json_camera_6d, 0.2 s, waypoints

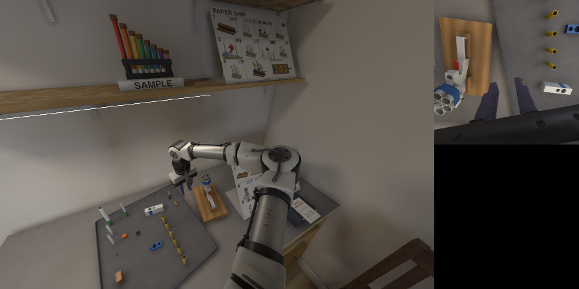R -145 213 676, 0 85 52, -74 35 -57, 28. Base. Head 0 31. Camera 698, 0 -85 -52
{"arm": {"position": [-0.145, 0.213, 0.676], "rotation": [0.673, 0.382, -0.633, -0.739, 0.353, -0.573], "gripper": 0.028}, "base": [0.000, 0.000, 0.000], "head": [-0.002, 0.548]}

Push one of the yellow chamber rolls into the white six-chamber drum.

{"arm": {"position": [-0.179, 0.247, 0.651], "rotation": [0.770, 0.333, -0.545, -0.638, 0.401, -0.657], "gripper": 0.028}, "base": [0.000, 0.000, 0.000], "head": [0.001, 0.546]}
